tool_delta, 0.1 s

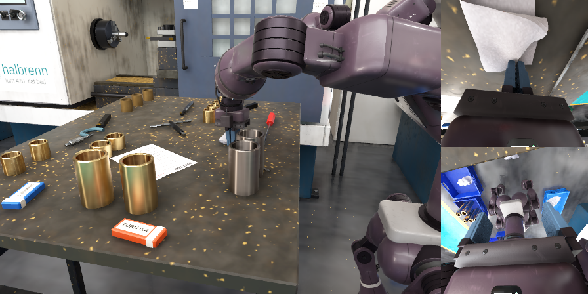R 337 174 1009, 0 100 0, 23 0 97, 94. L 37 356 926, 4 100 -2, 88 -4 -47, 4. Camera 373, 0 38 93, 100 1 0

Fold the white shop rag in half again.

R500500500 L500494501500500500499
